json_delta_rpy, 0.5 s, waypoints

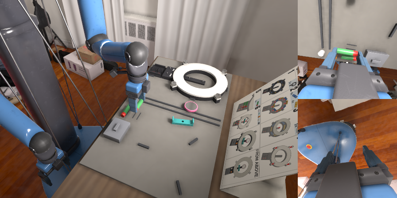R 136 -214 553, 0 0 -100, 0 -100 0, 94. L 364 84 829, 1 0 -100, 9 -100 0, 64. Base. Camera 658 -408 1393, -32 65 -69, 88 47 3

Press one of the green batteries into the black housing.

{"right": {"position": {"x": -0.1, "y": 0.3, "z": 0.2}, "rotation": {"roll": -0.1, "pitch": 0.0, "yaw": 0.0}}, "left": {"position": {"x": -45.5, "y": 182.2, "z": 7.5}, "rotation": {"roll": -0.1, "pitch": -0.2, "yaw": 0.0}, "grip": 0.58}, "base": {"forward": -0.1, "left": 0.1, "turn_left": 0.0}}
